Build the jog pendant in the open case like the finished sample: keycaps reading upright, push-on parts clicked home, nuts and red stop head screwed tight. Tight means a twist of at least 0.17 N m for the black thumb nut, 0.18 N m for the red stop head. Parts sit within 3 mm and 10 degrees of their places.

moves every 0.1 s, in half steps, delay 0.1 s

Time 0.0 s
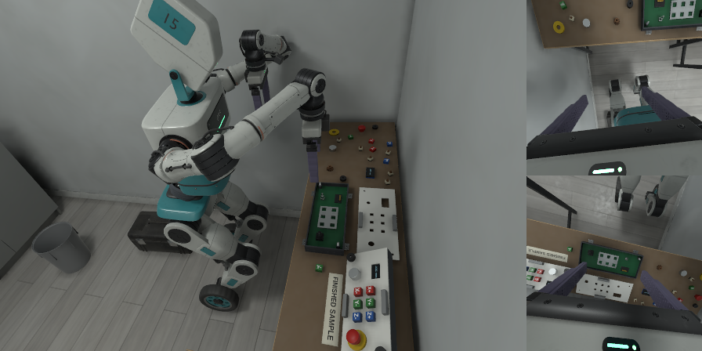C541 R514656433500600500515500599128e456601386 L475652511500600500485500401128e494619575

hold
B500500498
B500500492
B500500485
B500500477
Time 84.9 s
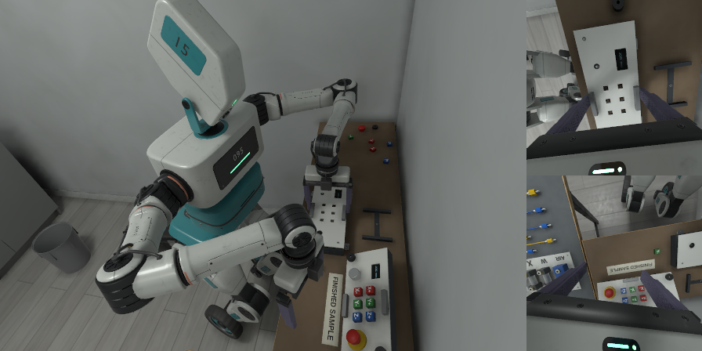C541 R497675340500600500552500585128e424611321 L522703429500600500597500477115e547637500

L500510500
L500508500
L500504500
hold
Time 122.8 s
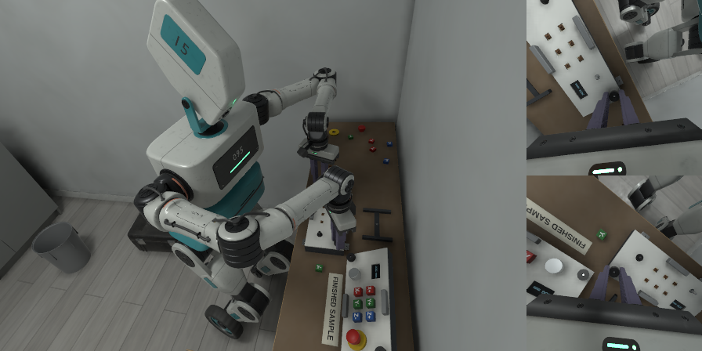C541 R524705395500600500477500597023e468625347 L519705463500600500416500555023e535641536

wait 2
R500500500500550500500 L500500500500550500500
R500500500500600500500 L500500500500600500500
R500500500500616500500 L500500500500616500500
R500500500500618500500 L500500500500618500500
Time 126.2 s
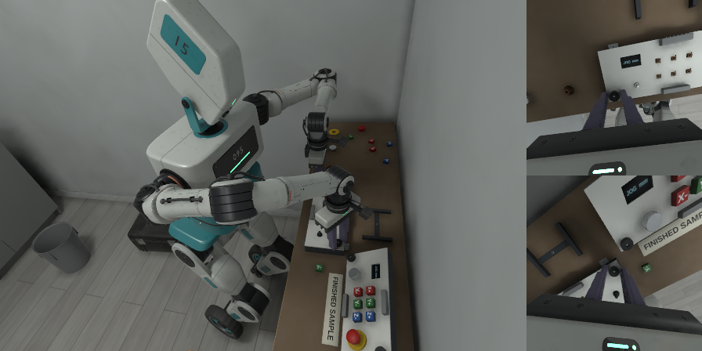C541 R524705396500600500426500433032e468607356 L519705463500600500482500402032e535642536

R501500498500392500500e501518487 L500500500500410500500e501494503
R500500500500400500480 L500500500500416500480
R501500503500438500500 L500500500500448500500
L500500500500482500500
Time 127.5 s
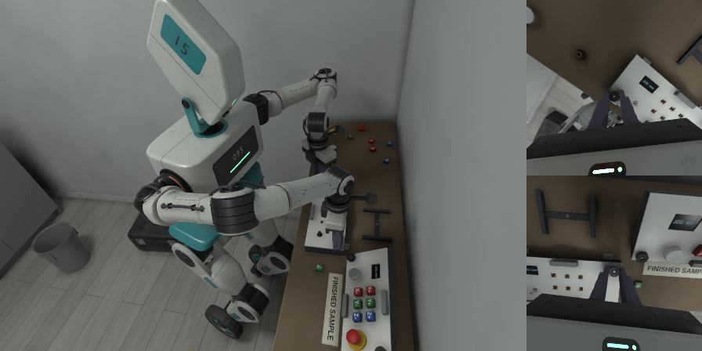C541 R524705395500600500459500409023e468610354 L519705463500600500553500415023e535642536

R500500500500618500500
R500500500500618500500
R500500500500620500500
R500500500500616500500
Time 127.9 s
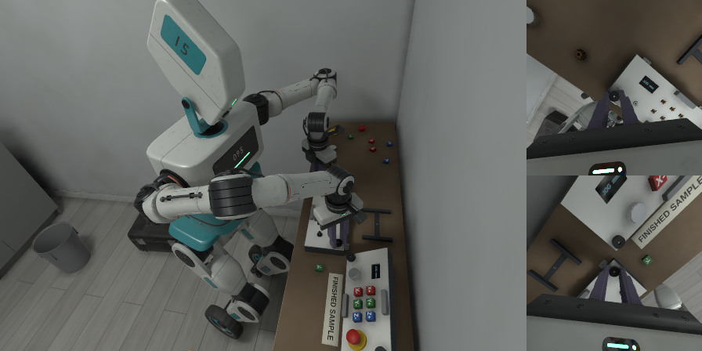C541 R525705396500600500403500474024e468605358 L519705463500600500553500415023e535642536

R498500499499588502500e500476528
R498500499499556502500
R500500500500498500500
hold
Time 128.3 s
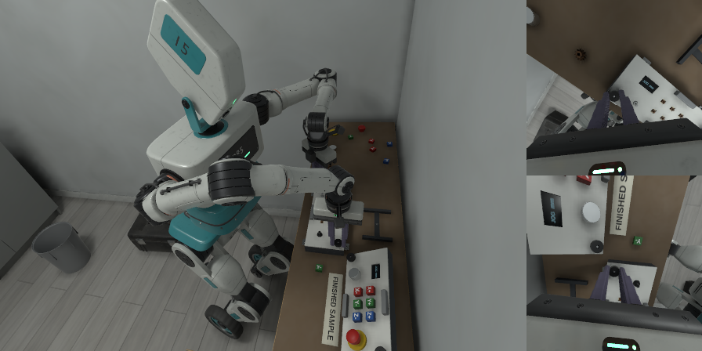C541 R525705396500600500404500527022e468600364 L519705463500600500553500415023e535642536

hold
hold
hold
L500500500500548500500
L500500500500596500500
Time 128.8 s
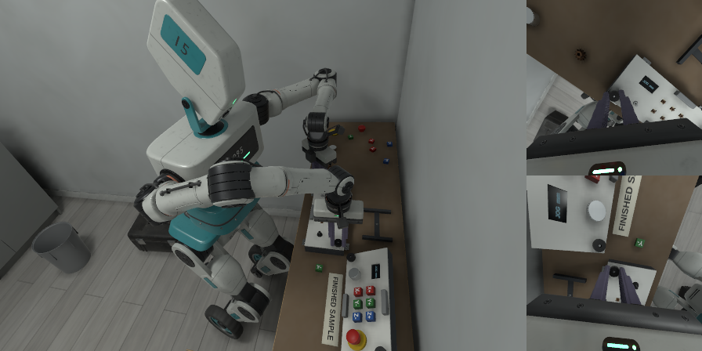C541 R525705396500600500402500520022e468600363 L519705463500600500553500415023e535642536

L500500500500614500500
L500500500500614500500
L500500500500614500500
L500500500500616500500e500494500
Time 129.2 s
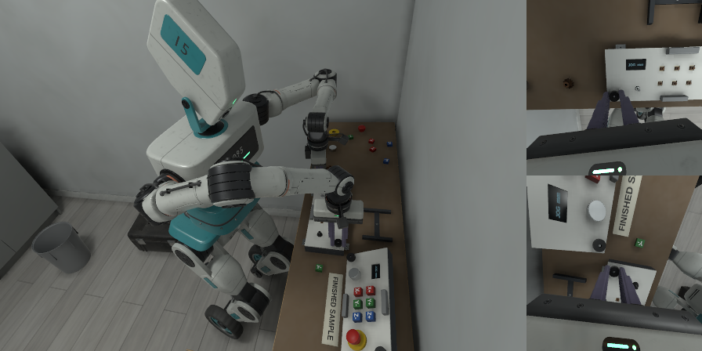C541 R525705396500600500402500519022e468600363 L519705463500600500478500402023e535642536

L500500500500616500500
L500500500500610500500
L499500502500586500500
R500500500500500500500 L500500500500466500500
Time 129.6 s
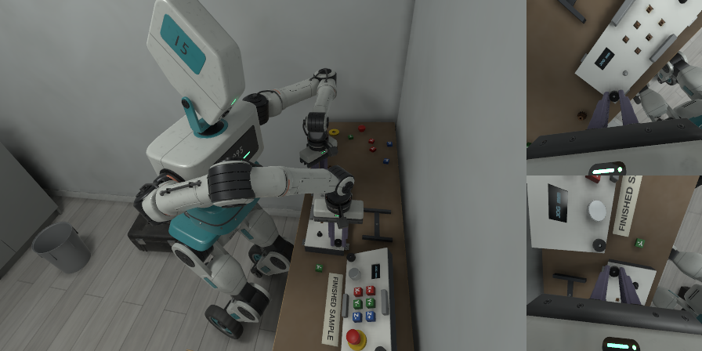C541 R525705396500600500402500519022e468600363 L519705462500600500413500451022e535642536

hold
hold
hold
L500500500500496500500
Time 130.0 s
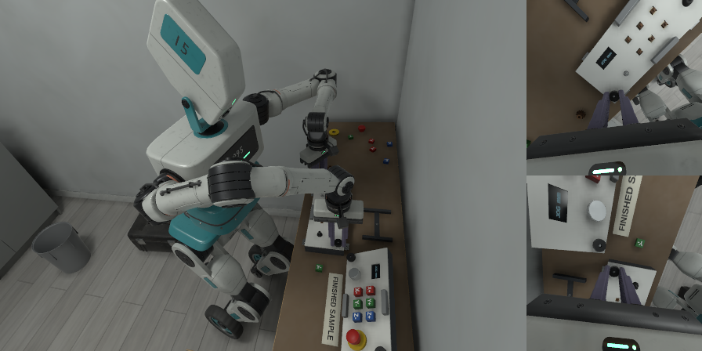C541 R525705396500600500402500519022e468600363 L519705463500600500420500440022e535642536

R500500500500516500500 L500500500500516500500
R500500500500548500500 L500500500500556500500
R501500498500576500500 L500500500500590500500
R501500498499586502500 L500500500500602500500e500496500
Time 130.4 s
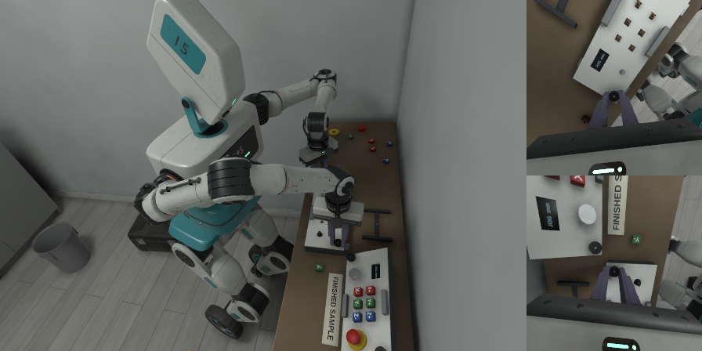C541 R525705396500600500408500540023e468599364 L519705463500600500408500462022e535643536

R500500500499572502500 L500500500500584500500
R500500500498538499500 L500500500500546500500
hold
hold
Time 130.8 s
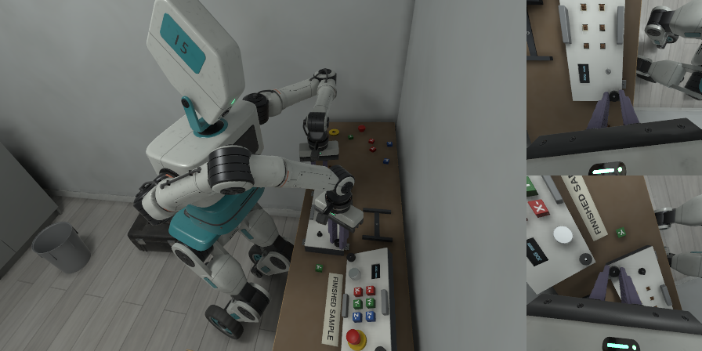C541 R525705395500600500431500573023e468596369 L519705463500600500400500509023e535642536

R500500500500502500510 L500500500500500500510
R500500500500502500509 L500500500500500500509
hold
hold
R500498500 L500498500
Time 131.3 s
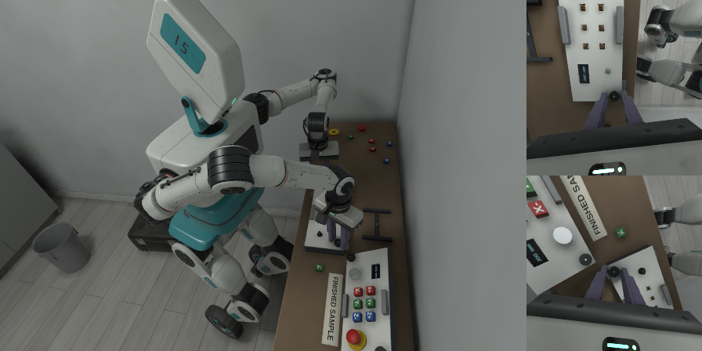C541 R525705395500600500432500573033e468596369 L519705463500600500400500509032e535642536

R500486500 L500486500
R500472500500496500500 L503472503500498500500
R494468493500468500500 L518468531500474500500
R486472486500434500500 L536470563500444500500
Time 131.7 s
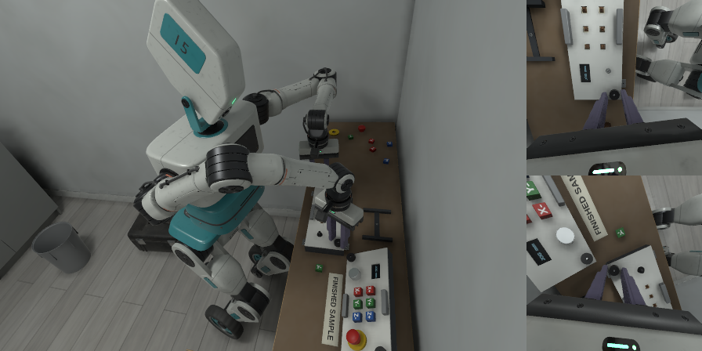C541 R525702395500600500431500572032e467595368 L519702463500600500400500508032e535641536

R479480483500414500500 L549478590500432500500
R473488477500406500500 L556486603500432500500
R470496473501404503500 L559494609500434500500
R470500473499404502500 L559498609503436499500e409490563
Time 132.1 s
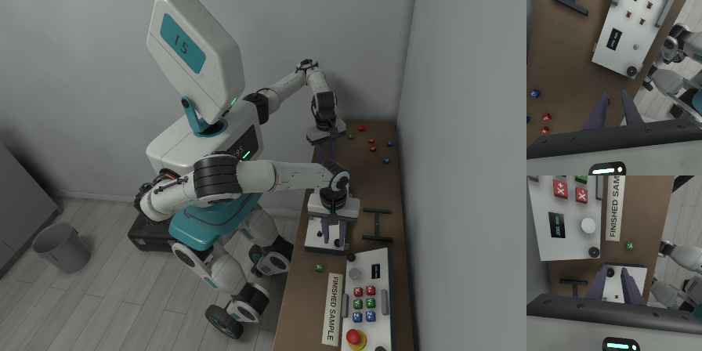C541 R520697391501600500402501521032e462594359 L529697481500600499407499463032e518637555

R471504474500404500500 L559502607503438499500e421494544
R470506473500404500500 L561504607502438501500e431496535
R470510473500406500500 L561506609502438501500e446496522
R473514477499408502500 L559510609503438499500
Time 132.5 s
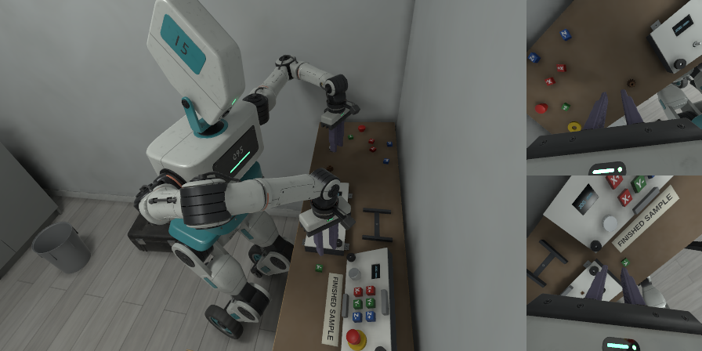C541 R514698385500600500413500450032e457598348 L542697504499600499435499424032e499635566

R478520481499418502500 L558516604503438499500
R484524485500432500500 L556520599503438499500
R491528490500454500500 L548524585503444499500
R495528496500474500500 L538528568501452498500
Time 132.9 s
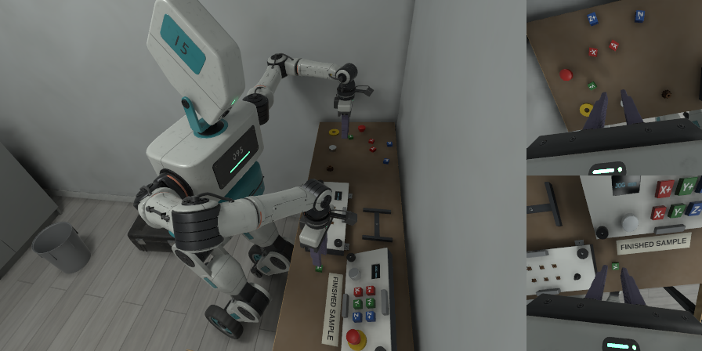C541 R509702381500600500458500409032e454603341 L554700528499600499478499403032e492634569

R496522499 L527530547501462498500e500504500
R498512499500498500500 L516530525503472499500e504508500
L509518510503486499500
R500502500 L504506501501496498500
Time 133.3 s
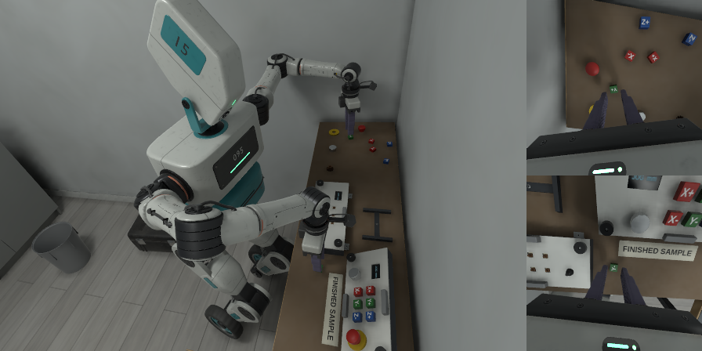C541 R508706380500600500469500405032e454606339 L560706539499600499508500400032e492634569

hold
L498500499500500500500
R500498500500498500500 L500500500
R500488500500488500500
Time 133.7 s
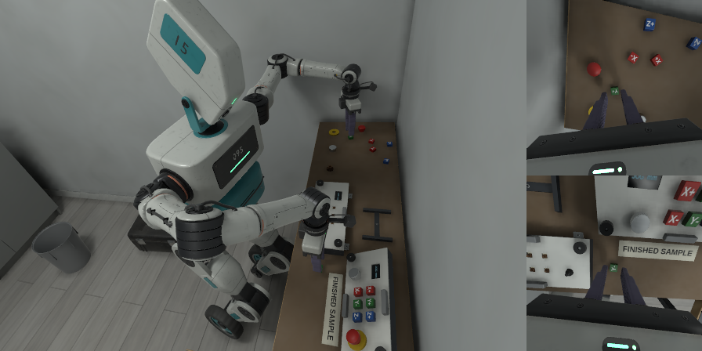C541 R508707380500600500469500405032e454606339 L561707539500600500510500400032e492634569

R500480500500476500500
R499484502500452500500
R499494502500428500500
R500500500499416502500e500514494
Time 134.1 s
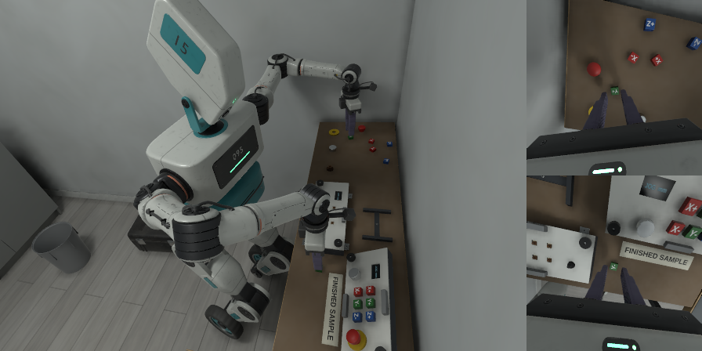C541 R508704381500600500489500401032e453606338 L561707539500600500510500400032e492634569

R502500501500414500500
R499500502502412501500
R500500500502412501500
R500500500500416500500e501510496
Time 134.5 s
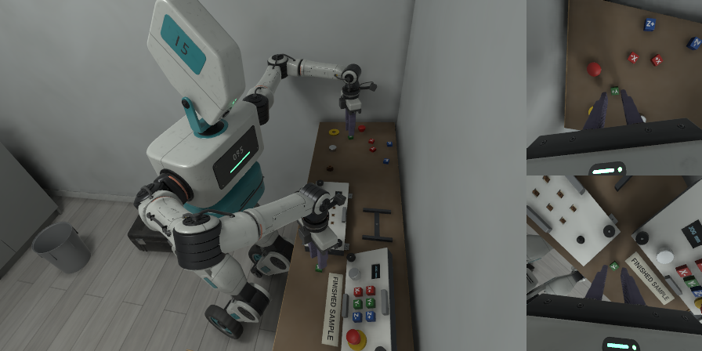C541 R508704381500600500552500414032e453610336 L561707539500600500510500400032e492635569

R500500500500422500500
R500500500500432500500
R500502500500446500500
R500510500500468500500
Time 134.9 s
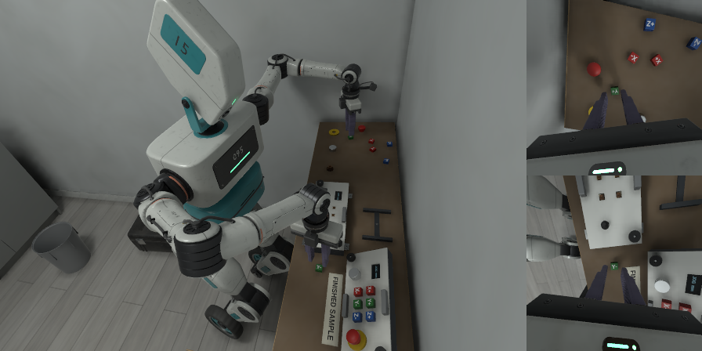C541 R508704381500600500591500458032e453613335 L561707539500600500510500400032e492634569

R499522502
R500530500
R500532500
R500530500
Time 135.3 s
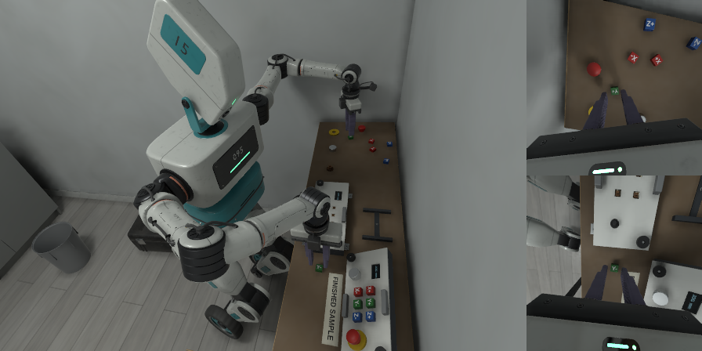C541 R508708381500600500596500471032e454616335 L561707539500600500510500400032e492634569

R500526500500500500477
R500516500
R500506500
R500502500
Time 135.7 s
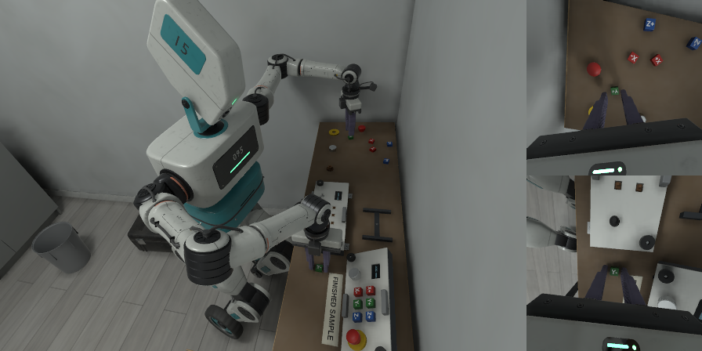C541 R508713381500600500596500471032e455618335 L561707539500600500510500400032e492634569

hold
hold
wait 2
R500458500
R502418507500508500500e485454505
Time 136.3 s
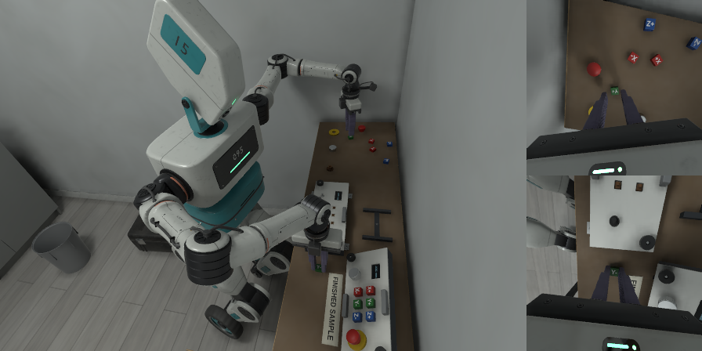C541 R508713381500600500596500471019e455619335 L561707539500600500510500400032e492634569

R508416540500542500500e504444527
R515438577500580500500e532450555
R522462605499598502500e552460576
R523482618500602500500e557466591
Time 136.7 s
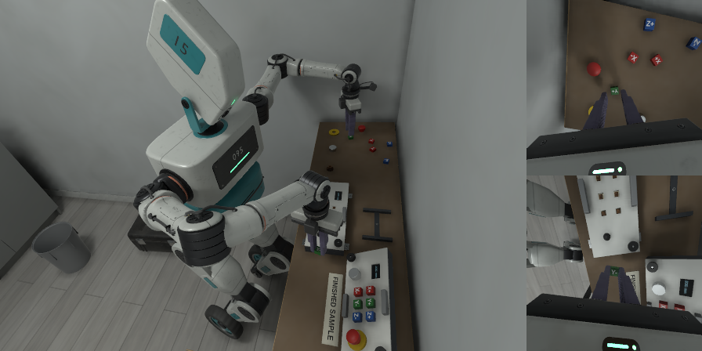C541 R510697389500600500582500443019e457608341 L561707539500600500510500400032e492635569

R524496621501602498500e556474599
R524504616501600498500e548482598
R519514600503588499500e539492588
R515522577503574499500
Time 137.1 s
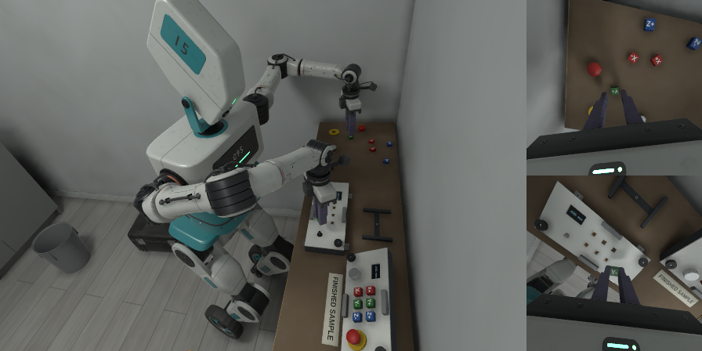C541 R514695415499600499519499402019e469602362 L561707539500600500510500400032e492634569

R509526544503552499500
R504528519501528498500
R502520505500512500500
R499510502500504500500
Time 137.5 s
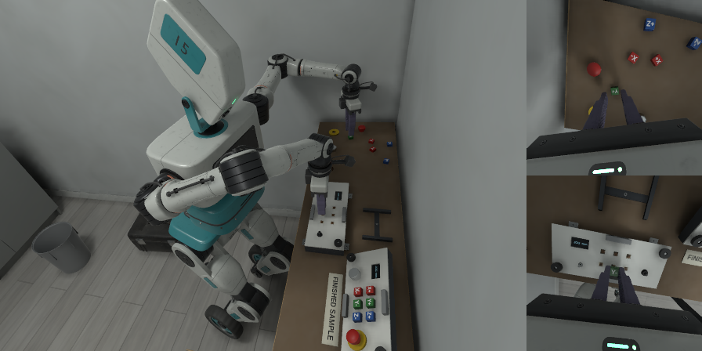C541 R517701426500600500479500402019e473603373 L561707539500600500510500400032e492634569

hold
hold
hold
R500500500
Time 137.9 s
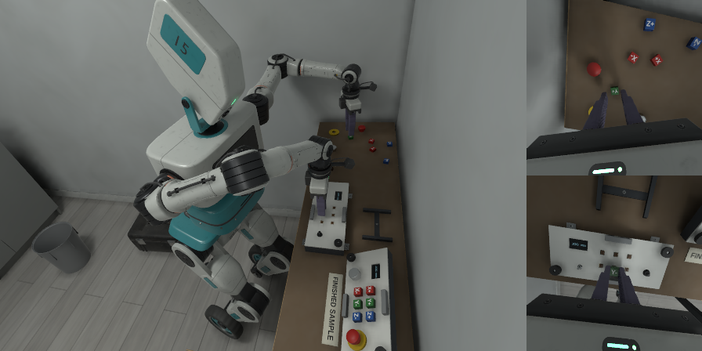C541 R516702427500600500477500403019e473603374 L561707539500600500510500400032e492634569

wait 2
R502504501
R504508501
R502512501
R500512500
R500514500
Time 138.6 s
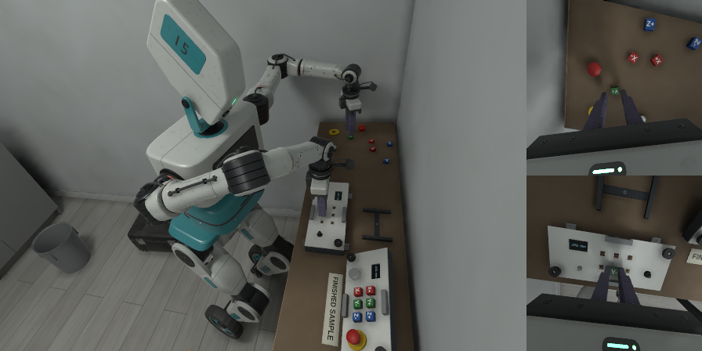C541 R517704427500600500477500403019e474604374 L561707539500600500510500400032e492634569

R500514500
R501518498
hold
R498512499
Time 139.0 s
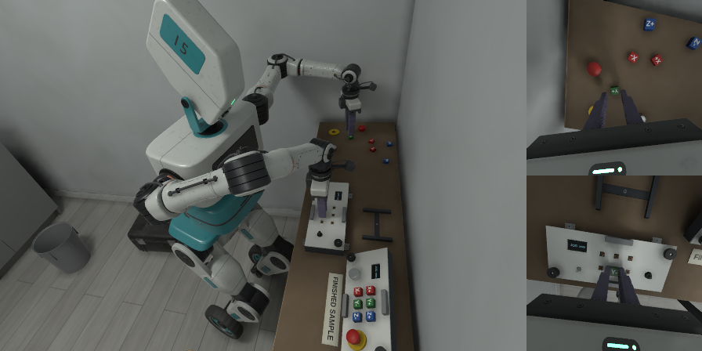C541 R517705427500600500477500403019e474605374 L561707539500600500510500400032e492634569

R500506500
R500498500
R500494500
R500494500
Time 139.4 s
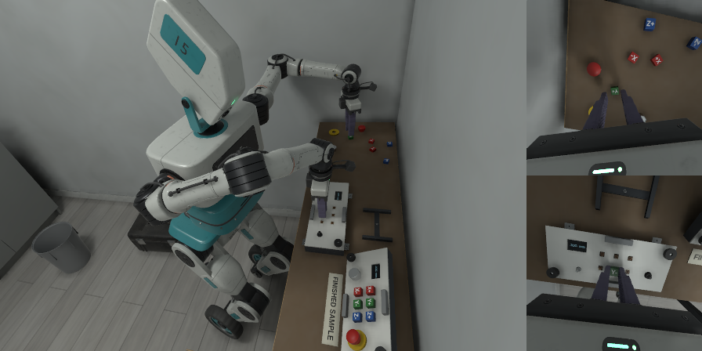C541 R517705427500600500477500403019e474605374 L561707539500600500510500400032e492634569

R500494500
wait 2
L503514499
L505526498500502500500
L503528497
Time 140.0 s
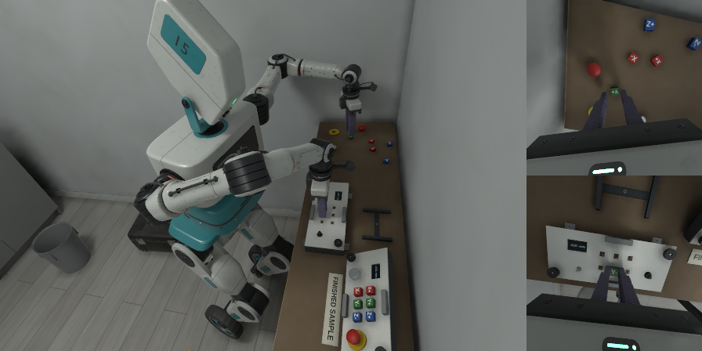C541 R517704427500600500477500403019e474605374 L561708539500600500510500400032e492634569

L501524498500502500477
L500516500
hold
hold
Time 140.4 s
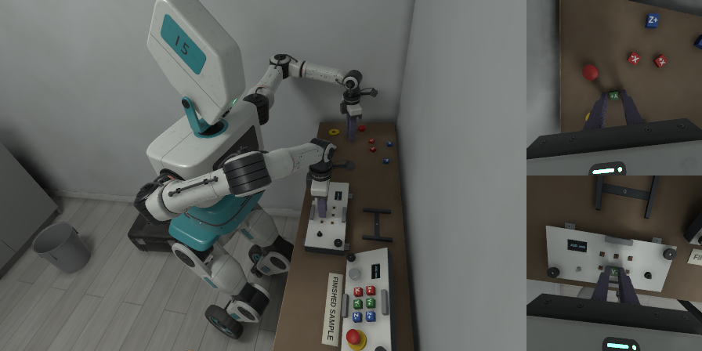C541 R517704427500600500477500403019e474605374 L562713538500600500508500400032e493634568

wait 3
R500500500
hold
L500502500
hold
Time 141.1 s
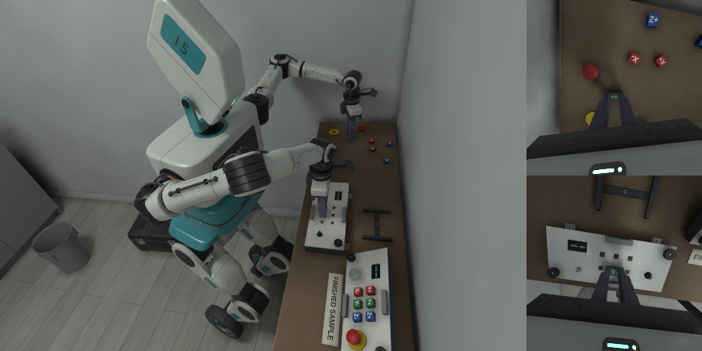C541 R517704427500600500477500403019e474605374 L561713539500600500508500400019e493634568

R498500499500500500510 L500490500
R498500499500500500504 L500462500
R498488499 L495440485500484500500
R499458497 L483438449500448500500
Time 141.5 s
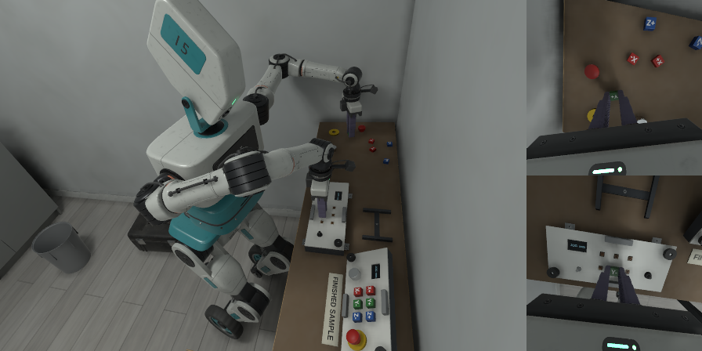C541 R517704427500600500477500403019e474605374 L561708538500600500510500401019e493634568

R496422483 L472450416500422500500
R489412457 L466466395500416500500
R484416431 L462478382499416502500
R477426410 L460484377499416502500
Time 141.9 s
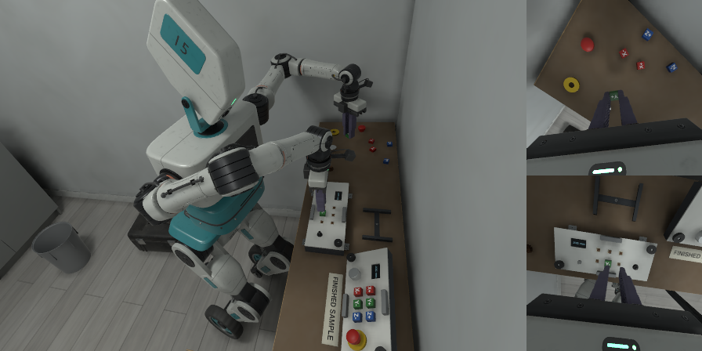C541 R516688420501600500477500403023e469598369 L555698519501600501561500421019e496634567

R475440394 L460488375497418501500
R472454384 L459490375497420501500
R472466380 L459494375497420501500
R470474377e430498432 L459496373498420499500e592512428
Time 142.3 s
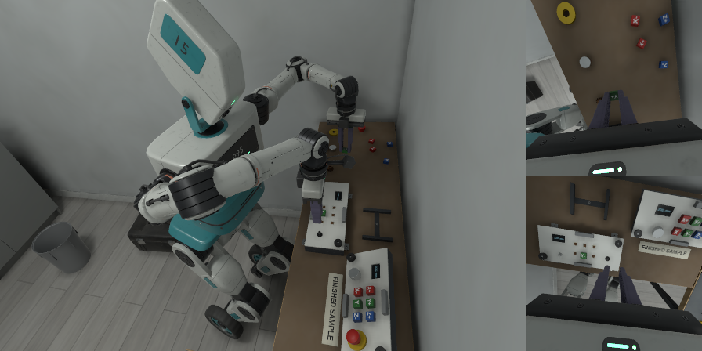C541 R510676397501600501477501403023e455593351 L547696492500600501596500471019e511636560

R471480375 L459498373498420499500
R469486374 L460498375498420499500
R469492374 L460502375497420501500
R470498379 L461502373497418501500e570504375
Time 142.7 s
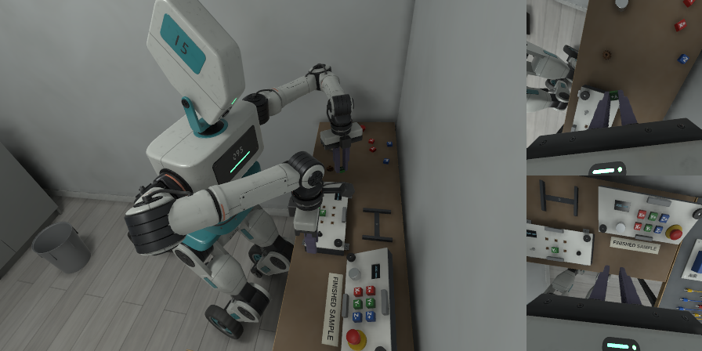C541 R504672369500600501477501403023e439594336 L538695464501600501596499530019e532639541

R473502387 L459504375498416499500e558500368
R476508401e456518474 L460508377498414499500e542502368
R480512419 L463512385498416499500e527504375
R489514444 L470516407498426499500
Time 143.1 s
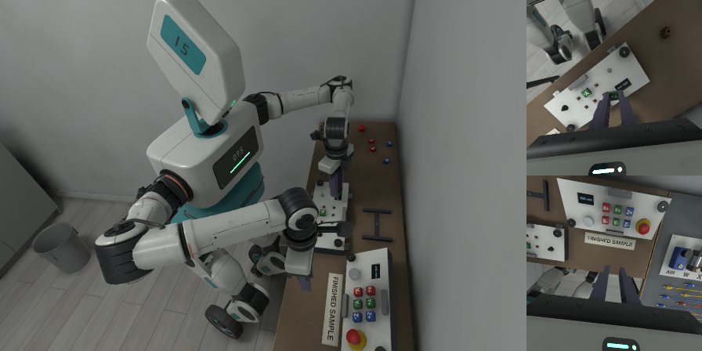C541 R498673346500600501477501403023e426600327 L529696437500600501559499580019e545640512

R493516467 L478520436496440499500
R497510486 L491524467496460499500
L498522489498480499500
R500500500 L498514499499492502500
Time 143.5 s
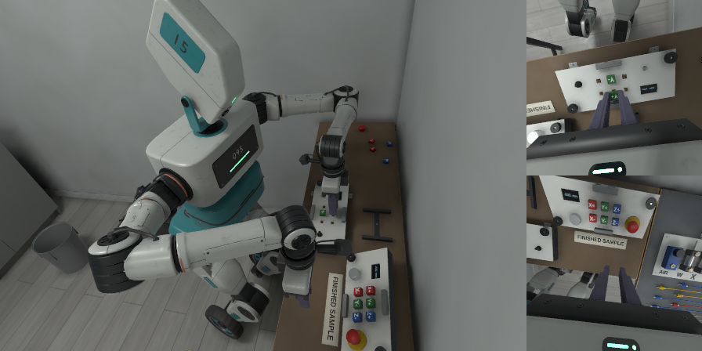C541 R497675339500600500477500403023e423601325 L526701425501600501525499597019e547642496

hold
hold
L500504500
L500508500
